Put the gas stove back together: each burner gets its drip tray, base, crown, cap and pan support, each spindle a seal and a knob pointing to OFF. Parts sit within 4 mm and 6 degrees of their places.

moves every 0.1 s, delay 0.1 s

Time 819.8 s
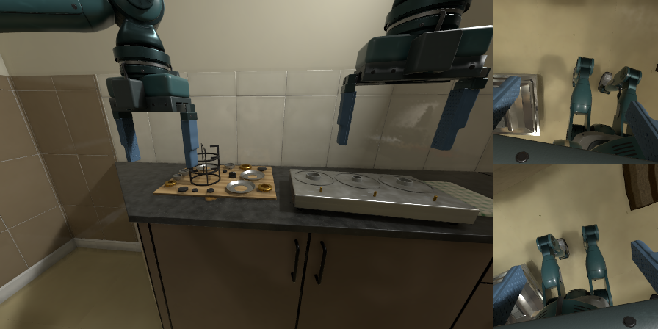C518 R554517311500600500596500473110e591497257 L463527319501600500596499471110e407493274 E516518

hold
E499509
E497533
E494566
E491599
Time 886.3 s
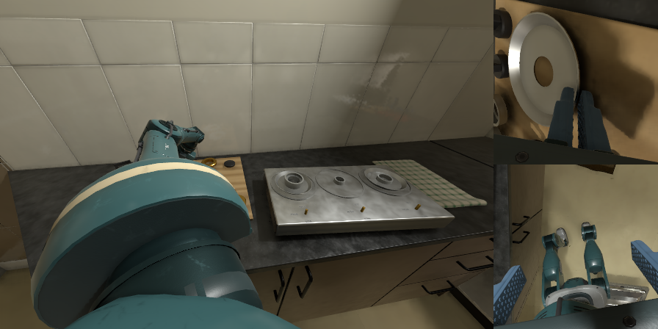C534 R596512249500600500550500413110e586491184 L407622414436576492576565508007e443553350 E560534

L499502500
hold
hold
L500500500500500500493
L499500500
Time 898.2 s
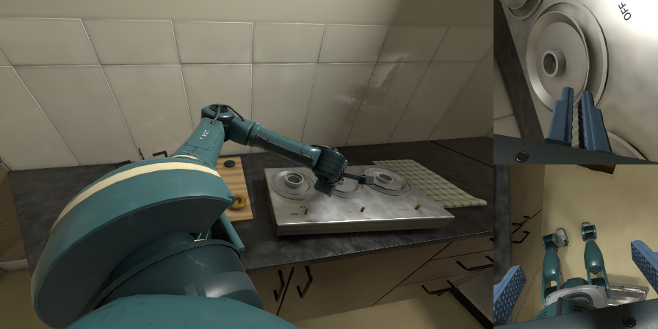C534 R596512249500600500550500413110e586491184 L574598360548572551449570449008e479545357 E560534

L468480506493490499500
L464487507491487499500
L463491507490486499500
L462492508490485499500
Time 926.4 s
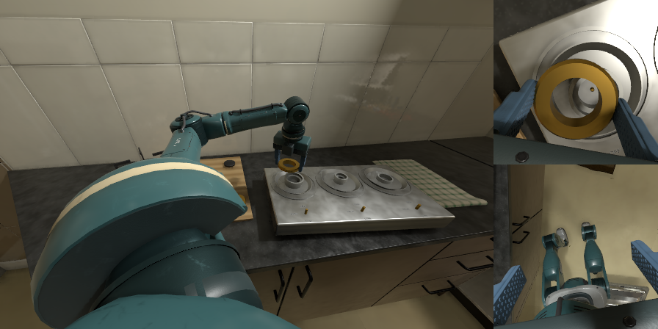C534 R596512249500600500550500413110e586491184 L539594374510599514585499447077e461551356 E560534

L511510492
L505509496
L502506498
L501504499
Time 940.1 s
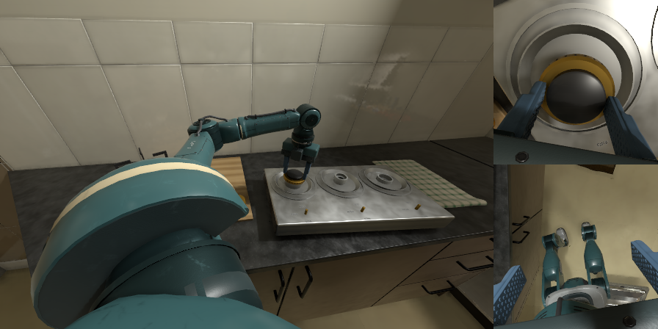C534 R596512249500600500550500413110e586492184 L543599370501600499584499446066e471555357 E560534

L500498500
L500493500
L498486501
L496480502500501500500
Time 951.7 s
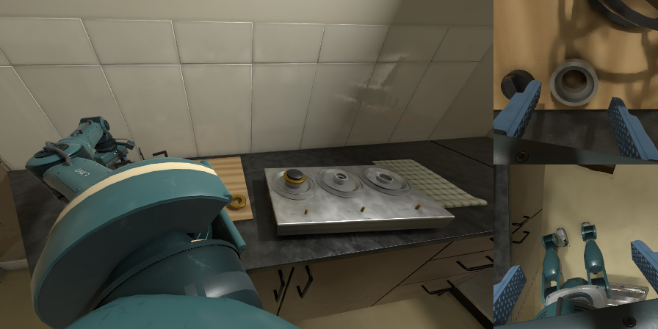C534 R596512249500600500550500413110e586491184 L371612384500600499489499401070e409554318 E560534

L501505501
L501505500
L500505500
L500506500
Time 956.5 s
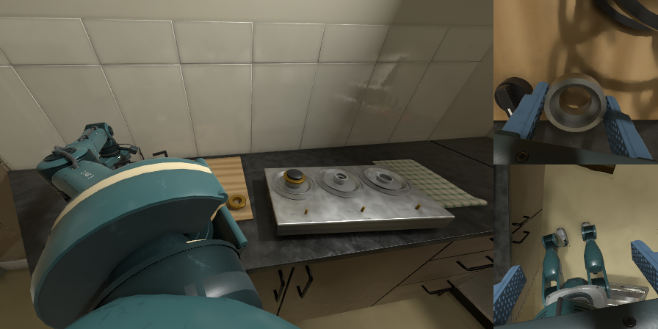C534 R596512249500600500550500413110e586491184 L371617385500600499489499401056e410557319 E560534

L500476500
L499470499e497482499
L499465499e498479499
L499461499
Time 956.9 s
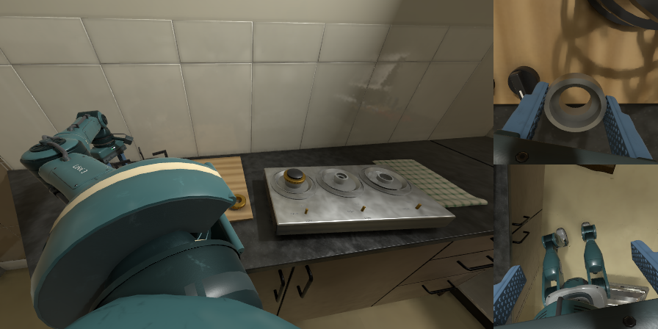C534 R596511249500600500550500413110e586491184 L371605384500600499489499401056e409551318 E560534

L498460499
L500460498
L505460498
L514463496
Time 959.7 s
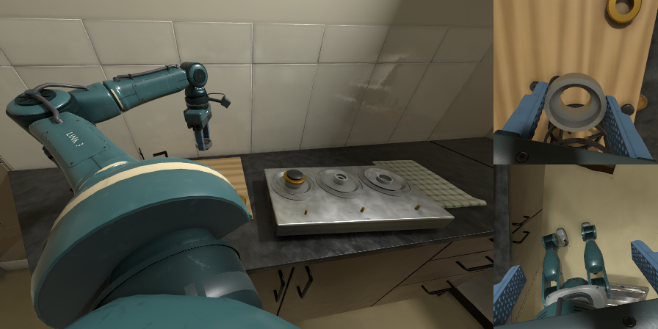C534 R596512249500600500550500413110e586492184 L465573379500600499492499400056e414530323 E560534

L551504497500497500500
L552502497500497500500
L554501496500497499500
L555500496500497499500
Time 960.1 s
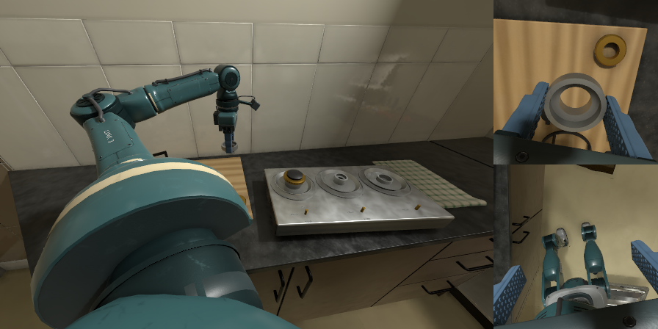C534 R596512249500600500550500413110e586492184 L488575378499600499496499400056e425535336 E560534

L554501496
L553503497500498500500
L552505499500497500500
L551505498500497500500e551522518
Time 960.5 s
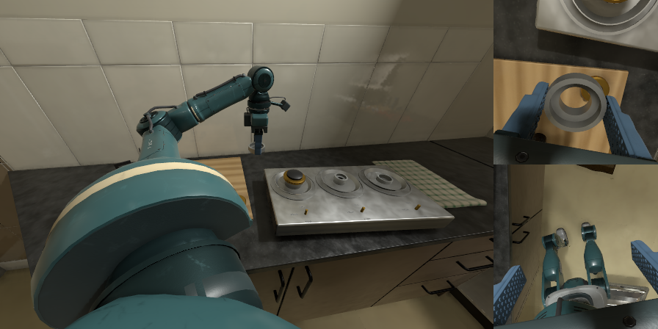C534 R596512249500600500550500413110e586492184 L512575376500600499500499400056e444548351 E560534

L549504495e545509512
L548503492501499499500e542504508
L545505489e538502505
L544505486e536498503
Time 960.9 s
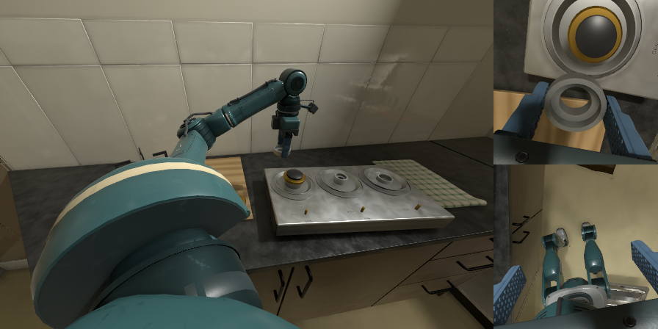C534 R596512249500600500550500413110e586492184 L533577374500600499502499400056e465554357 E560534

L544505483500500500500e534492502
L544506481e533487501
L543505481e532486499
L541503482e534490496
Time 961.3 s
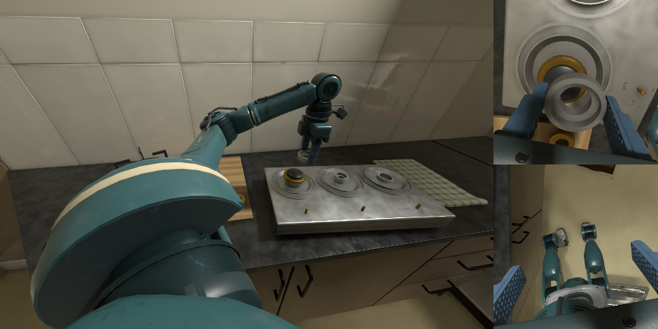C534 R596511249500600500550500413110e586491185 L552578366499600499503499400056e481550357 E560534

L541504483e536496494
L539506485
L531504489
L519501494
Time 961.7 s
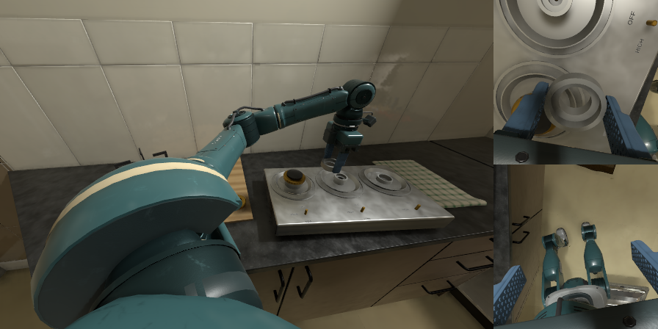C534 R596512249500600500550500413110e586492184 L568582360500600499503499400056e497549355 E560534

L508500497
L502500499
hold
hold
B503498502
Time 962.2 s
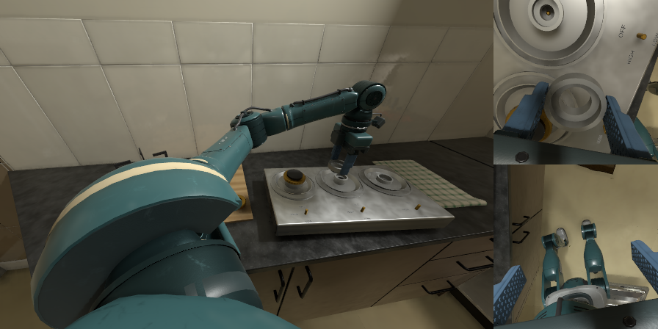C534 R596512249500600500550500413110e586492184 L573582358500600499503499400056e502548353 E560534

B511494508
B522488516
B533482525
B543478532
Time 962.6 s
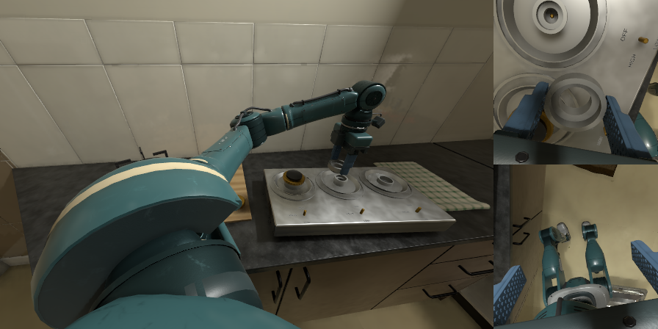C534 R596512249500600500550500413110e587492184 L573582358500600499502499400056e502549353 E560534

B550474536
B554472539
B555471541
B554472541
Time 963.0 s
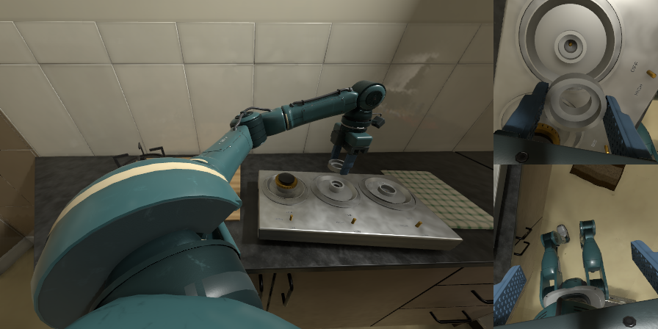C534 R596512249500600500550500413110e586492184 L573582358500600499502499400056e502549353 E560534

B550474538
B544478533
B536482526
B526486519
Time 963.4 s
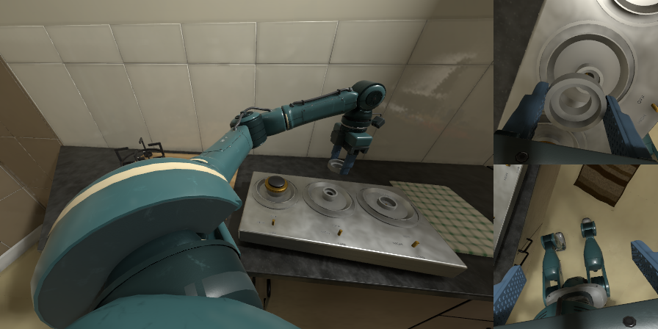C534 R596512249499600500550500413110e589492185 L573582358500600499502499400056e502549353 E560534

L499499500 B514492511
hold
hold
hold
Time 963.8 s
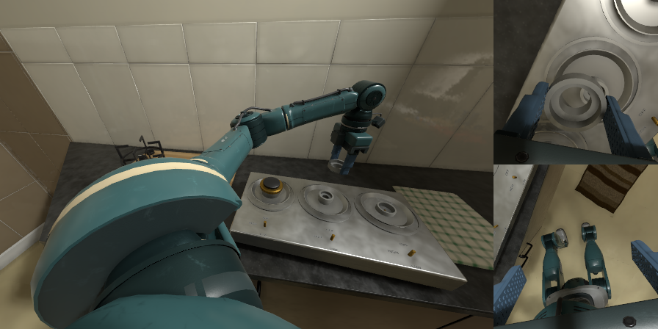C534 R596512250499600500550500413110e586492184 L573582358500600499502499400056e501548353 E560534

hold
hold
hold
hold
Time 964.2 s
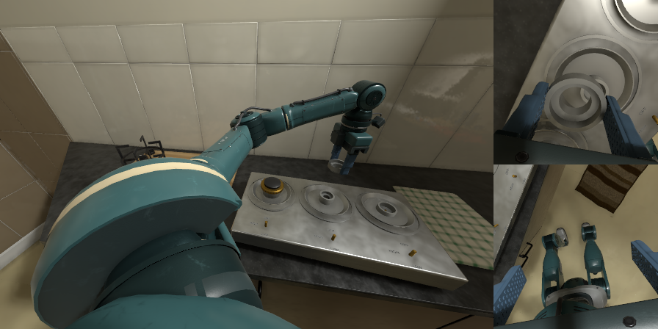C534 R596512249500600500550500413110e586492184 L573582358500600499502499400056e501548353 E560534

L506501496500499500500
L514504492500497500500
L524507488500495500500
L533510484500494500500
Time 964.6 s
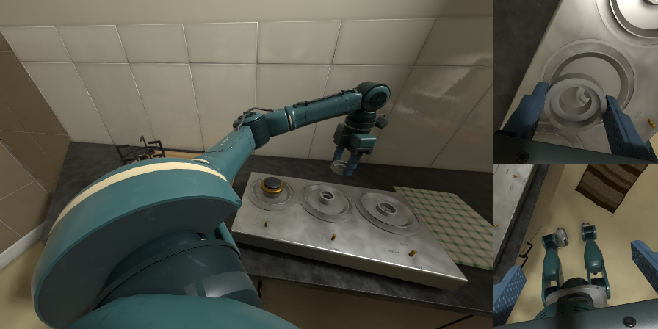C534 R596512249500600500550500413110e586492184 L575582357500600499504499400056e504549352 E560534

L539511481500493500500
L540511480501493499500
L540511479501493499500
L540512479500493499500
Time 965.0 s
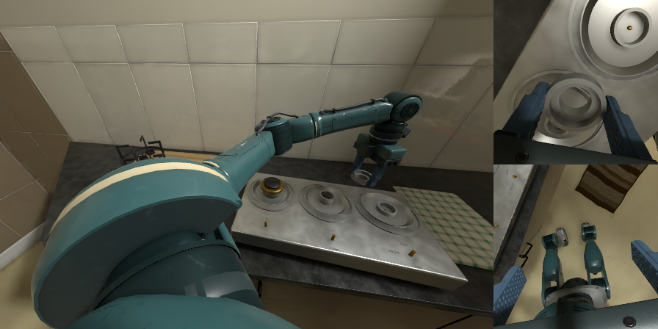C534 R596512249500600500550500413110e586492184 L591587349500600499515499401056e519550345 E560534

L535515480500495499500
L529519483500496500500
L521520488
L514519492
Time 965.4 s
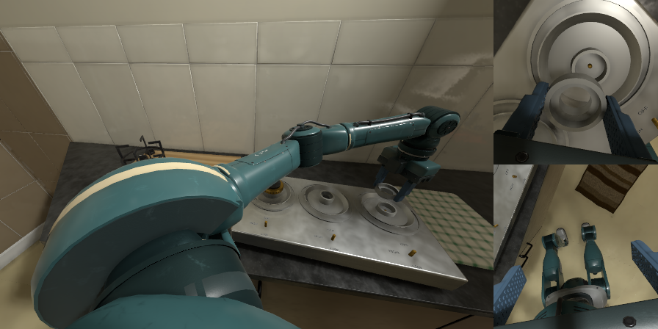C534 R596512249500600500550500413110e586492184 L607594340500600498523498403056e533550332 E560534

L508515496
L503511498
L500507500
L499505501
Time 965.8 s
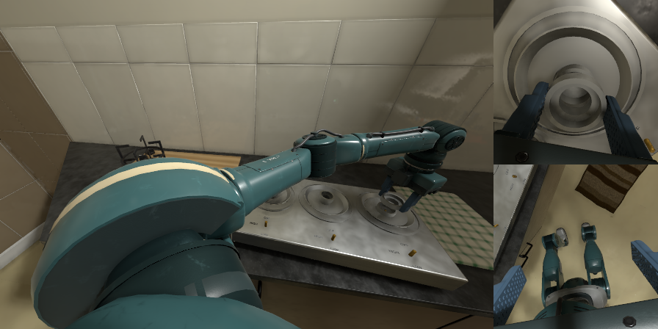C534 R596512249500600500550500413110e586492184 L611601338500600498523498403056e537553327 E560534

hold
hold
L500500500
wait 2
L500501500
L500502500
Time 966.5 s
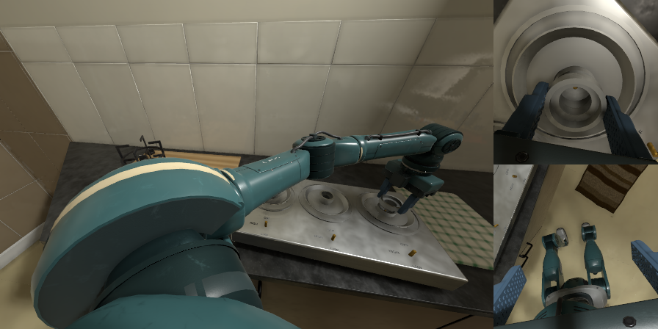C534 R596512249500600500550500413110e586492184 L610602338500600498523498403056e537554328 E560534

L500503501
L501503500
L501503500
L500503500
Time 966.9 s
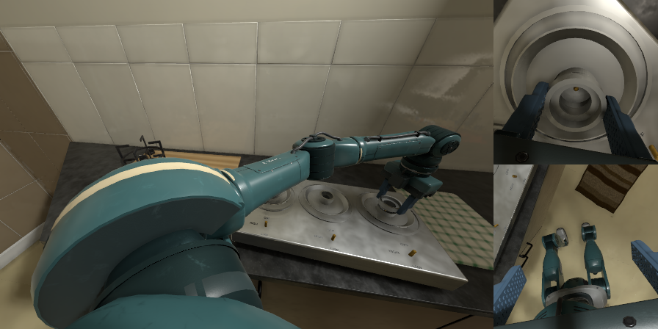C534 R596512249500600500550500413110e586492184 L611604338500600498523498403056e537554327 E560534

L499504500
L500504501
L500504501
L500503500
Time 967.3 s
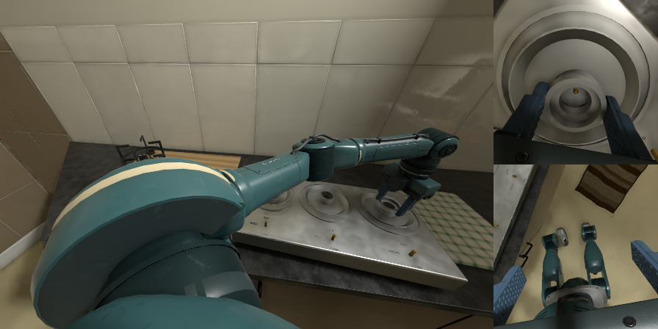C534 R596512249500600500550500413110e586492184 L611605338500600498523498403056e537555327 E560534

L500503500
L500503500
L500503500
hold
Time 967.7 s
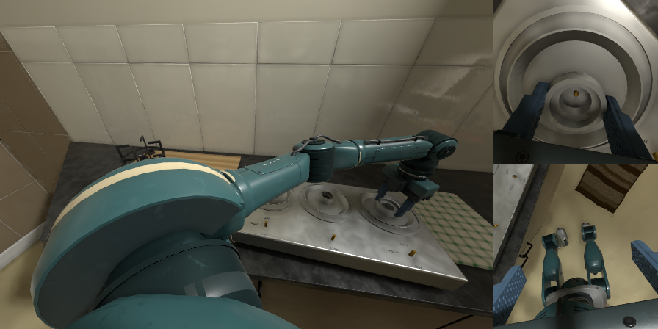C534 R596512249500600500550500413110e586492184 L611606338500600499523499403056e537556327 E560534

L500500500
hold
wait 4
L499500500500500500524
hold
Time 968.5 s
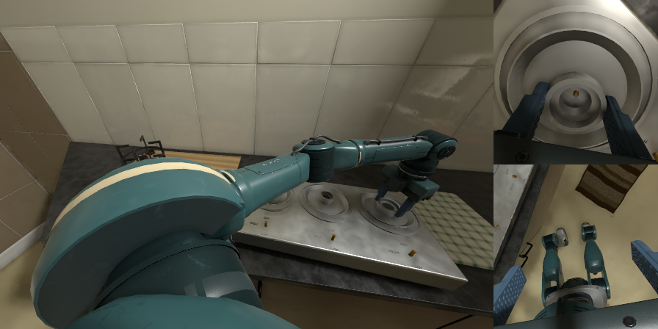C534 R596512249500600500550500413110e586492184 L611606338500600499523499403056e537556327 E560534

hold
hold
hold
hold
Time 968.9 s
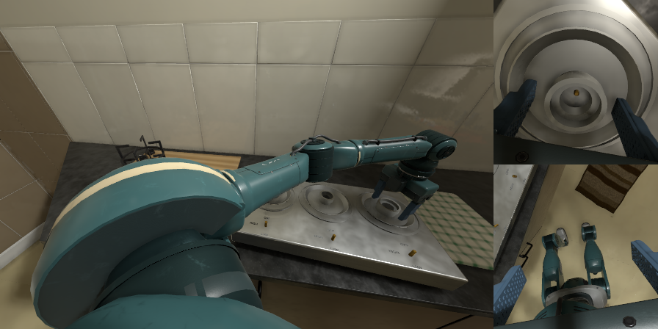C534 R596512249500600500550500413110e586492184 L610606338500600499523499403079e537556328 E560534

hold
L500496500
L500491500
L498483500
L494477501500499499500
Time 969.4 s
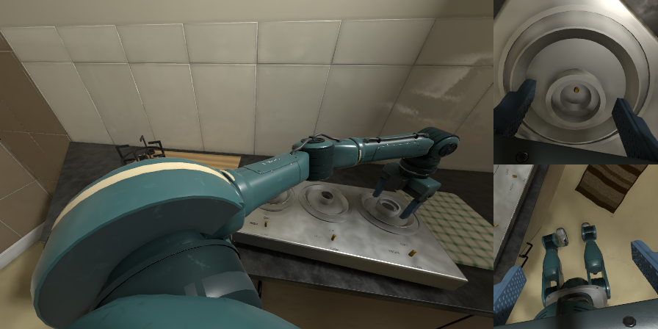C534 R596512249500600500550500413110e586492184 L610604338500600499523499403080e537555328 E560534

L484473504501498499500
L472474508501496500500
L462477510500494500500
L456482511500493499500
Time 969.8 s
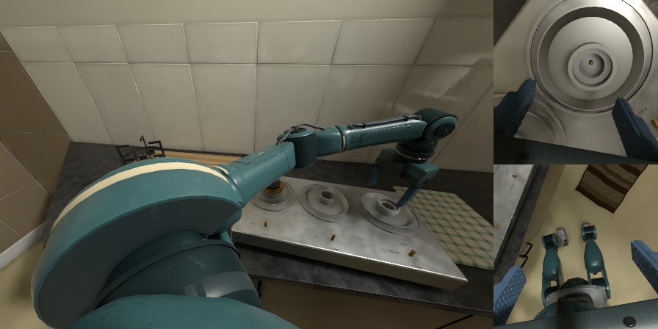C534 R596512249500600500550500413110e586492184 L601592341501600500528499404080e530552336 E560534

L453489511500492499500
L452494511501490500500e455502526
L452498511501489500500e451494524
L450500512501489499500e449494521
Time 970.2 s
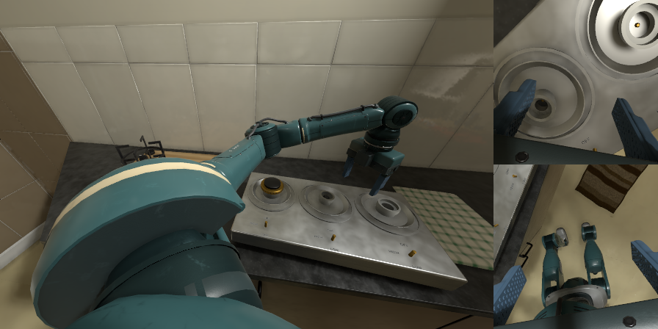C534 R596512249500600500550500413110e586492184 L581588345503600502540500408080e511554349 E560534

L450500512500489499500e448500516
L449500511500489500500e450500511
L448500510500489500500
L448500510501489499500
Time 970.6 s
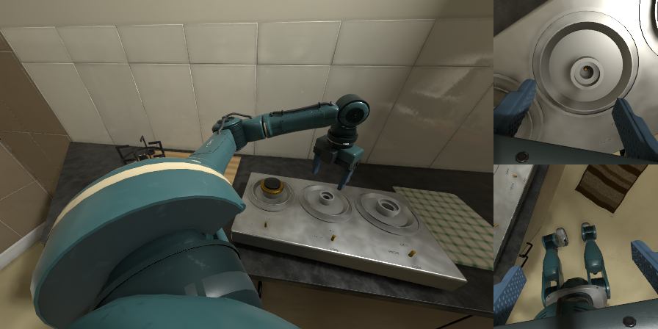C534 R596513249500600500550500413110e586492184 L559588350505600504555501416080e489553356 E560534

L448501509501489499500
L449502509501489499500
L450501510501489499500
L451499510500489499500
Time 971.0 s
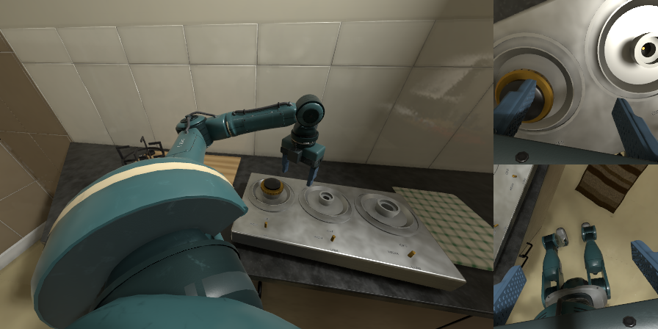C534 R596513249500600500550500413110e587492184 L537589354506600507568501427080e465552357 E560534

L451498510500489499500
L451498510501489499500e450490479
L449501509501490500500e450490474
L448504507501491500500e449487468
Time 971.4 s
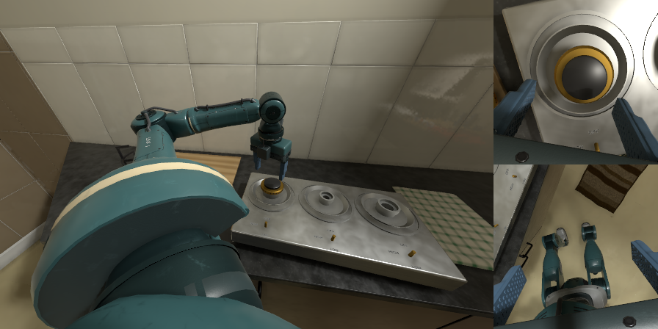C534 R596512249500600500550500413110e586491184 L515587358507599509579500439080e442546349 E560534

L449507505501492499500e453485464
L450509503500493499500
L450509503500493499500
L449510503501493500500
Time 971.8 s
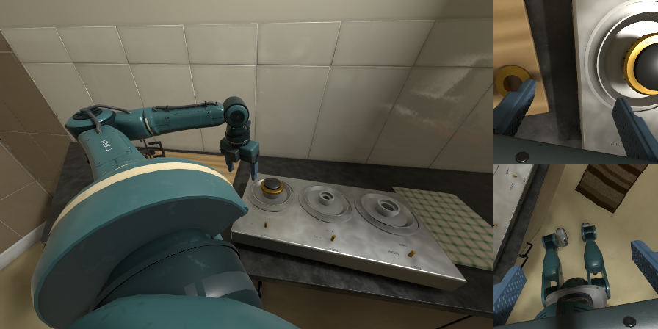C534 R596513249500600500550500413110e586492184 L493591360507599511586499449080e421541334 E560534

L455512503501494500500
L463516503500496500500
L473524503500497500500e489500479
L481531502
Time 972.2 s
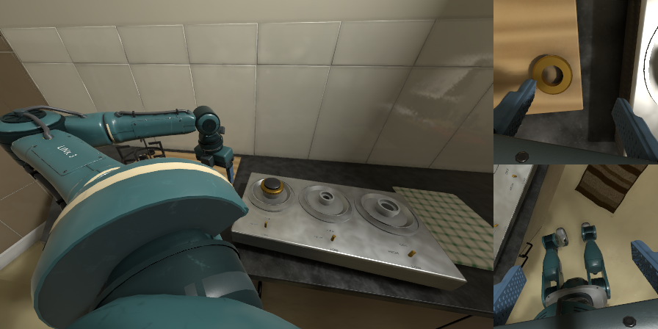C534 R596513249500600500550500413110e586492184 L474597362507599512590499456080e409537317 E560534

L485533503
L487531503
L490528502
L493524501
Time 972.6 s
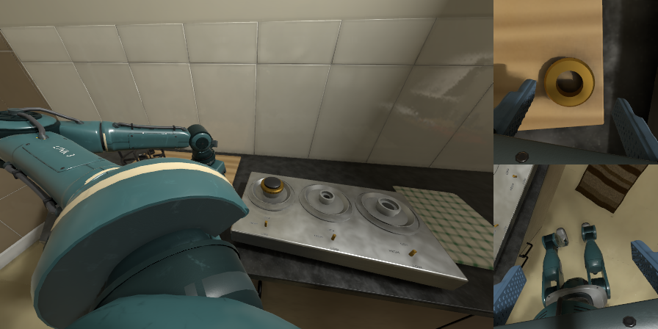C534 R596512250500600500550500413110e586491184 L468611362507599512590499456080e407536313 E560534

L497518501e501505503
L500513501
L501507501
L501504500
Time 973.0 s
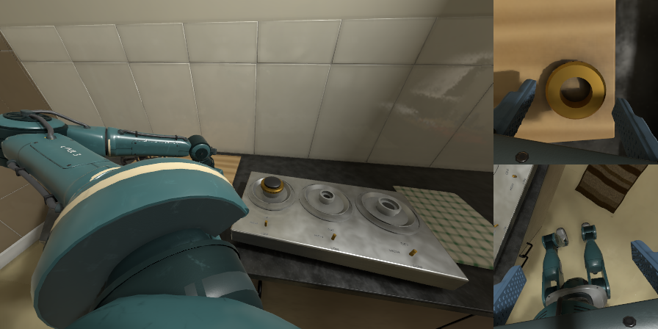C534 R596512249500600500550500413110e586491184 L467618363507599512590499456080e407537314 E560534

hold
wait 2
L500500500
L500502501
L500504501
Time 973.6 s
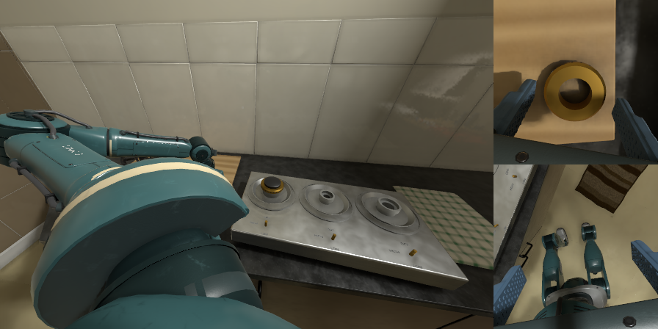C534 R596512249500600500550500413110e586491184 L467619363507599513590499456080e408537315 E560534

L500505500
L500506499
L500506500
L500505501
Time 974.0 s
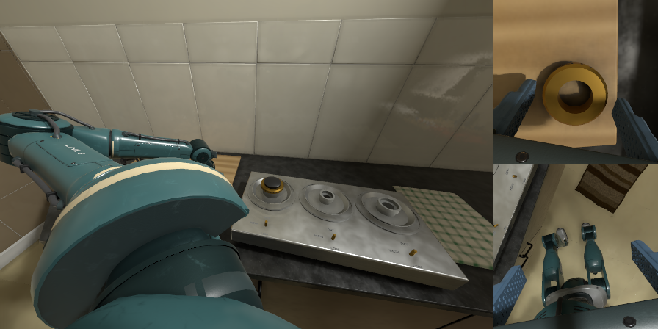C534 R596512249500600500550500413110e586491184 L467621363507599513590499456080e408538316 E560534

L500505500
L500506500
L500505500
L501504500
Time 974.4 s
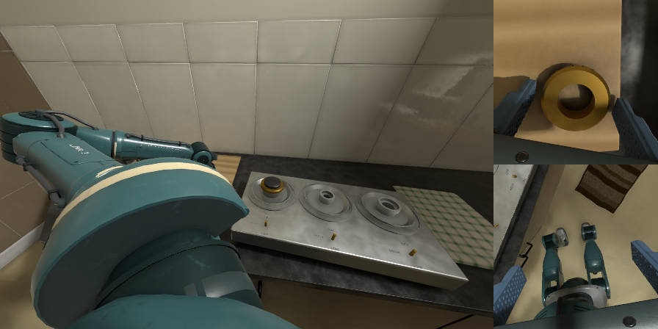C534 R596512249500600500550500413110e586491184 L467623363507599513590499456080e409538317 E560534

hold
hold
hold
L500500500500500500494
hold
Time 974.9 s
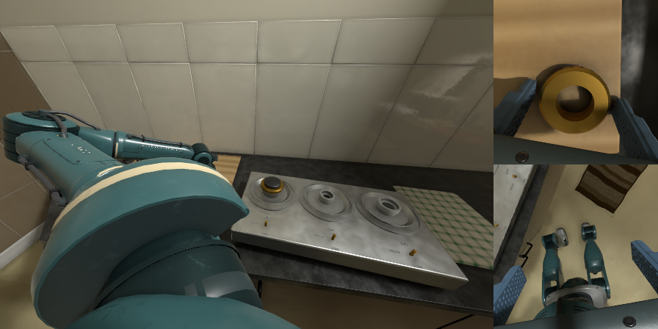C534 R596512249500600500550500413110e586491184 L467624363507599513590499456080e409538318 E560534

L500500500500500500494
L500500500500500500494
L500500500500500500494
L500500500500500500494
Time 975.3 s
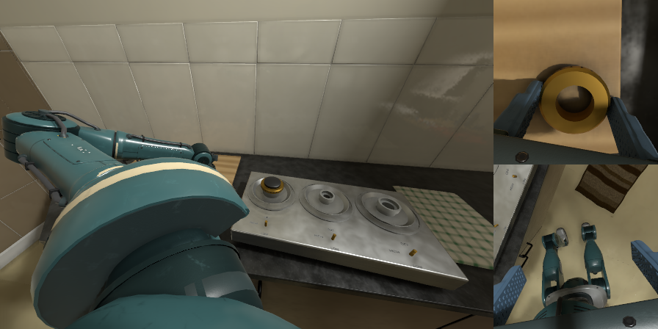C534 R596512249500600500550500413110e586491184 L467624363507599513590499456066e409538318 E560534

hold
hold
L500500500500500500494
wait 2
L500496500
L500491500
L500484500
L501477500
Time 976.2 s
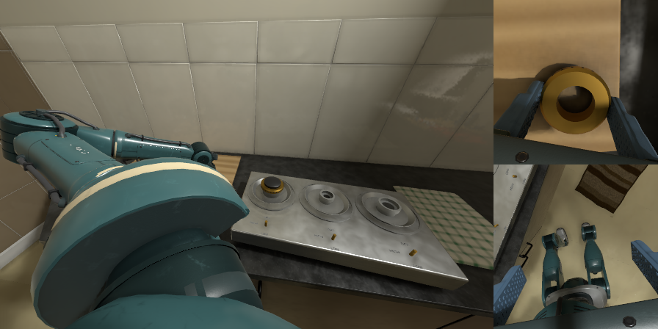C534 R596512249500600500550500413110e586491184 L467622363507599513590499456066e409538317 E560534

L504469500500501500500e496500493
L508464500500502500500e498501496
L513461501500502500500e500500501
L517460501500503500500e504501507
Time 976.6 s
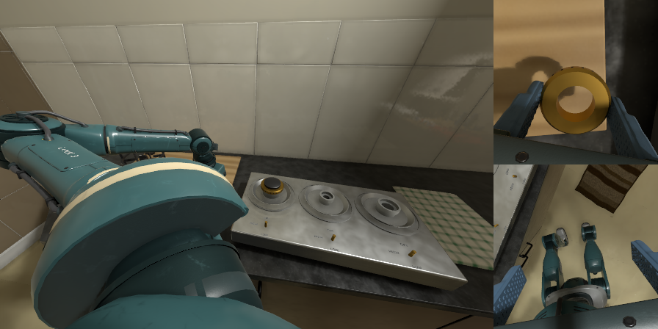C534 R596512249500600500550500413110e586492184 L469610363507599513589499455066e407538314 E560534

L525464500500504500500
L533471497500506500500
L542478496500508500500
L547482495500509500500
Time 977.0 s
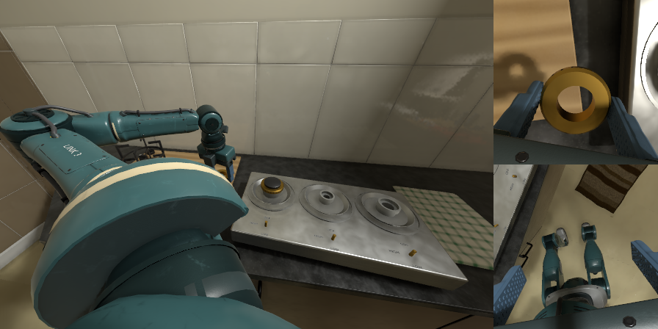C534 R596512249500600500550500413110e586491184 L480595363508599512586500449066e411538320 E560534

L549484494500509500500
L549486493500509499500
L549490492500509499504
L549495492500509500500
